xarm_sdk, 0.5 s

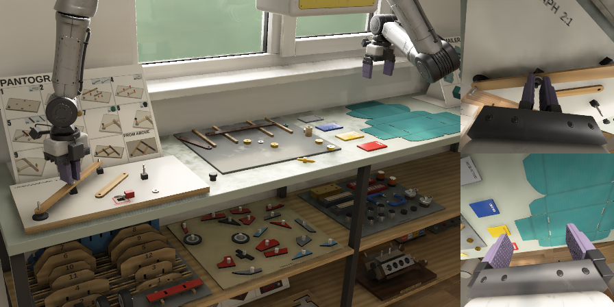R 165 -447 189, 0 0 -100, 0 -100 0, 94. L 43 702 70, 0 0 -100, 37 -93 0, 12. Base. Camera -1130 929 600, 80 -47 -38, -50 -87 2
right.set_servo_cartesian([164.8, -446.7, 189.5, -179.9, 0.2, 0.1])
right.set_gripper_position(850)
left.set_servo_cartesian([42.8, 702.0, 69.7, 179.9, 0.1, 22.0])
left.set_gripper_position(112)
base.move(0.0, 0.0, 0.0)

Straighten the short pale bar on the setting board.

right.set_servo_cartesian([164.8, -446.8, 189.3, -179.9, 0.2, 0.1])
left.set_servo_cartesian([42.9, 700.6, 69.6, 180.0, 0.2, 22.0])
left.set_gripper_position(82)
base.move(0.0, -0.2, 0.0)
